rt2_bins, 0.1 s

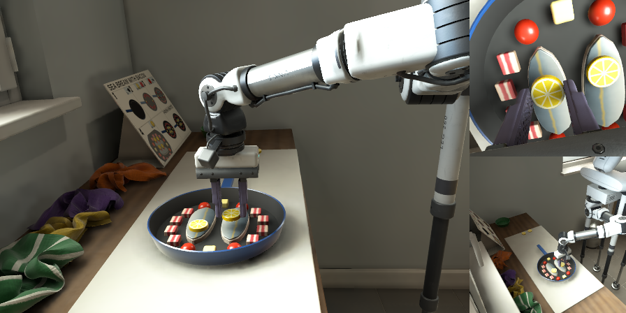R 636 161 69, 0 0 -100, 100 1 0, 35. Base. Camera 538 806 391, 12 -94 -31, -99 -11 -6

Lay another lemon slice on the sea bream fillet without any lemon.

0 128 128 125 128 128 128 178 128 128 128
